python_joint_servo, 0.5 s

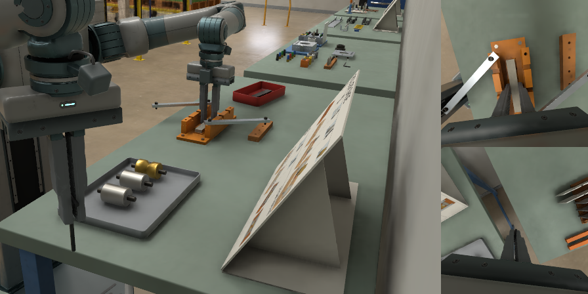R joints 111 44 -95 66 -80 105 -134, 693 -419 156, 0 0 -100, -39 -92 0, 4. L joints 110 61 -99 134 -78 89 -7, 431 290 25, 0 0 -100, 98 20 0, 20. Torso joints 544. Base. Camera 1110 -740 467, -48 78 -39, 84 54 5
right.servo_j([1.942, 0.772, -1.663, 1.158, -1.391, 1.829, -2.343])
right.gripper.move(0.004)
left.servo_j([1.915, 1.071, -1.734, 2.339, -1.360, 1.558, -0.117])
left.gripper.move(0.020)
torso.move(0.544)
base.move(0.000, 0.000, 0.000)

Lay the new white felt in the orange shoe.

right.gripper.move(0.000)
left.servo_j([1.914, 1.069, -1.735, 2.339, -1.361, 1.557, -0.115])
left.gripper.move(0.035)
